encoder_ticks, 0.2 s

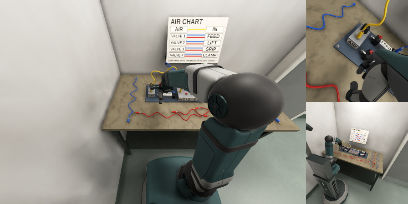R joints -13 7 117 36 15, 490 121 940, -31 9 -95, 95 0 -31, 12, tips 18 28 107, 18 66 108, 7 43 74. Torso joints 524. Base. Head 0 49. Camera 18 172 1473, 66 0 -75, -1 -100 0
1903,2131,3378,2460,2222,12,18,28,107,18,66,108,7,43,74,524,0,0,2048,2043,2601

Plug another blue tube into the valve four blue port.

1862,2178,3321,2581,2429,12,18,28,107,18,65,108,7,43,74,524,0,0,2048,2043,2601
